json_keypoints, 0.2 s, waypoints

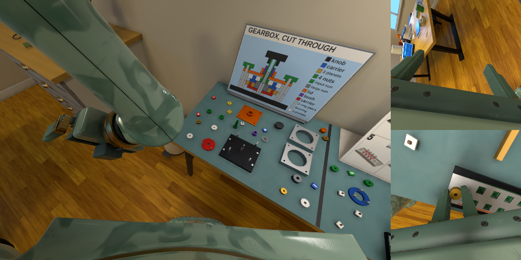R 125 -578 802, 1 1 -100, 3 -100 0, 20. L 290 242 1047, 3 85 -53, 20 -52 -83, 110. Base. Camera 157 3 1312, 56 3 -83, 5 -100 0
{"right": {"points": [123.1, -578.5, 921.9, 124.3, -558.1, 802.1, 125.5, -597.7, 801.9]}, "left": {"points": [286.8, 139.8, 1109.9, 303.4, 208.0, 992.9, 277.3, 275.7, 1100.7]}, "base": [0.0, 0.0, 0.000]}

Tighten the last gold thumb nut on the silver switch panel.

{"right": {"points": [124.1, -578.8, 921.5, 133.5, -562.8, 801.8, 118.7, -593.3, 801.3]}, "left": {"points": [287.2, 140.1, 1110.0, 303.7, 208.2, 992.9, 277.6, 275.9, 1100.8]}, "base": [0.1, 0.0, 0.000]}
